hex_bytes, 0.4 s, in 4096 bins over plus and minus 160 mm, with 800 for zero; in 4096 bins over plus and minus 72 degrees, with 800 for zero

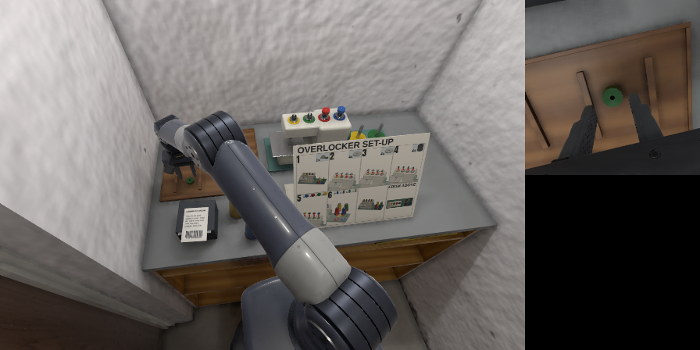R -272 756 552, 0 100 0, -98 0 -21, 40. Base. Head -7 54. Camera 817, 0 81 59, 100 0 0

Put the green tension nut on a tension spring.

8037FF8C6800800800A31800800800800800
